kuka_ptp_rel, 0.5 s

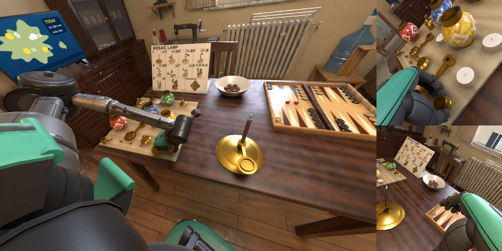R joints 81 64 -39 96 112 -80 -4, 512 -229 346, -10 37 -92, 73 66 19, 96, tips 15 -12 123, 21 106 124, 4 106 125, -13 107 122, -28 104 102. L joints 110 73 -125 138 57 -105 158, 334 327 31, 0 0 -100, -1 -100 0, 21, tips 15 -27 125, 24 -63 125, 6 -63 125, -10 -40 64, -21 -39 58. Torso joints 193. Base. Head 35 37. Camera 152 50 480, 52 46 -71, 57 -81 -11

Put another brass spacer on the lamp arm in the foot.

L: PTP_REL {A1 1.08, A2 1.16, A3 1.09, A4 1.17, A5 1.06, A6 -1.48, A7 -0.92}
L: GRIP(5.2)
L: SET_thumb({thumb_x 0.1, thumb_y -1.5, thumb_z -0.3})
L: SET_index({index_x -0.2, index_y 2.5, index_z 0.1})
L: SET_middle({middle_x 0.1, middle_y 1.9, middle_z 0.0})
L: SET_ring({ring_x 0.1, ring_y 0.1, ring_z -4.6})
L: SET_little({little_x -0.3, little_y -0.1, little_z -3.0})
